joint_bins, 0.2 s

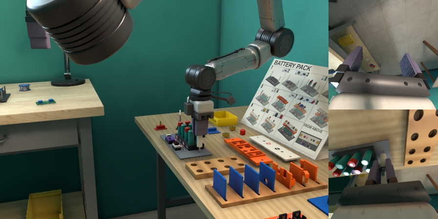R joints -18 29 -39 112 10 -79 14, 183 -185 88, 0 0 -100, -51 86 0, 16. L joints 38 35 -43 117 56 -115 57, 441 192 394, 0 0 -100, 0 100 0, 94. Torso joints 583. Base. Camera 56 836 439, 22 -94 -26, -97 -23 -1

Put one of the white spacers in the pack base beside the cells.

129 126 127 119 127 135 127 22 128 128 128 128 128 128 128 255 128 128 128 128
